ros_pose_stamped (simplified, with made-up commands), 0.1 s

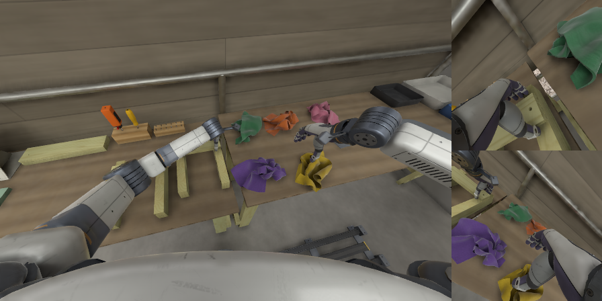R 472 -291 252, 0 0 -100, 97 26 0, 81, tips 15 -1 124, 21 95 126, 4 95 125, -12 96 122, -28 96 106. L 654 59 80, 0 0 -100, -98 -22 0, 76, tips 15 -1 125, 21 -92 126, 4 -92 126, -12 -93 122, -28 -94 107. Base. Head 0 52. Camera 125 0 684, 62 0 -79, 0 -100 0
right_pose: {position: {x: 0.4718, y: -0.2907, z: 0.2520}, orientation: {x: -0.608, y: -0.794, z: -0.001, w: 0.002}}
right_gripper: {position: 0.0815}
right_thumb: {thumb_x: 0.0152, thumb_y: -0.0015, thumb_z: 0.1241}
right_index: {index_x: 0.0206, index_y: 0.0950, index_z: 0.1256}
right_middle: {middle_x: 0.0037, middle_y: 0.0951, middle_z: 0.1254}
right_ring: {ring_x: -0.0123, ring_y: 0.0959, ring_z: 0.1219}
right_little: {little_x: -0.0277, little_y: 0.0963, little_z: 0.1065}
left_pose: {position: {x: 0.6538, y: 0.0590, z: 0.0796}, orientation: {x: -0.782, y: 0.624, z: 0.003, w: 0.001}}
left_gripper: {position: 0.0759}
left_thumb: {thumb_x: 0.0149, thumb_y: -0.0011, thumb_z: 0.1245}
left_index: {index_x: 0.0213, index_y: -0.0917, index_z: 0.1259}
left_middle: {middle_x: 0.0042, middle_y: -0.0923, middle_z: 0.1256}
left_ring: {ring_x: -0.0123, ring_y: -0.0926, ring_z: 0.1218}
left_little: {little_x: -0.0280, little_y: -0.0943, little_z: 0.1073}
base: {forward: 0.0000, left: 0.0000, turn_left: 0.000}
head: {pan: -0.001, tilt: 0.907}

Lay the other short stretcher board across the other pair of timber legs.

right_pose: {position: {x: 0.4720, y: -0.2906, z: 0.2520}, orientation: {x: -0.608, y: -0.794, z: -0.001, w: 0.002}}
right_thumb: {thumb_x: 0.0150, thumb_y: -0.0022, thumb_z: 0.1241}
right_index: {index_x: 0.0207, index_y: 0.0952, index_z: 0.1251}
right_middle: {middle_x: 0.0043, middle_y: 0.0959, middle_z: 0.1249}
right_ring: {ring_x: -0.0121, ring_y: 0.0963, ring_z: 0.1220}
right_little: {little_x: -0.0276, little_y: 0.0955, little_z: 0.1065}
left_pose: {position: {x: 0.6568, y: 0.0600, z: 0.0796}, orientation: {x: -0.781, y: 0.624, z: 0.003, w: 0.001}}
left_gripper: {position: 0.0754}
left_thumb: {thumb_x: 0.0148, thumb_y: -0.0017, thumb_z: 0.1246}
left_index: {index_x: 0.0213, index_y: -0.0922, index_z: 0.1259}
left_ring: {ring_x: -0.0123, ring_y: -0.0932, ring_z: 0.1218}
left_little: {little_x: -0.0280, little_y: -0.0945, little_z: 0.1075}
head: {pan: -0.003, tilt: 0.907}
